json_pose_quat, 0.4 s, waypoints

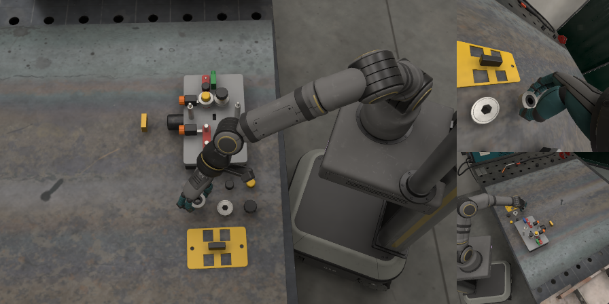R 424 393 48, 0 -1 -100, 52 85 -1, 32, tips 13 17 104, 20 61 105, 5 61 105. Base. Camera 216 764 1215, 14 -40 -91, -93 -36 1
{"arm": {"position": [0.424, 0.393, 0.048], "rotation": [0.001, -0.269, -0.963, 0.003], "gripper": 0.032, "thumb": [0.013, 0.017, 0.104], "index": [0.020, 0.061, 0.105], "middle": [0.005, 0.061, 0.105]}, "base": [0.000, 0.000, 0.000]}

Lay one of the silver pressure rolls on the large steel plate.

{"arm": {"position": [0.422, 0.403, 0.019], "rotation": [0.000, -0.277, -0.961, 0.002], "gripper": 0.017, "thumb": [0.014, 0.036, 0.099], "index": [0.019, 0.051, 0.103], "middle": [0.005, 0.051, 0.102]}}
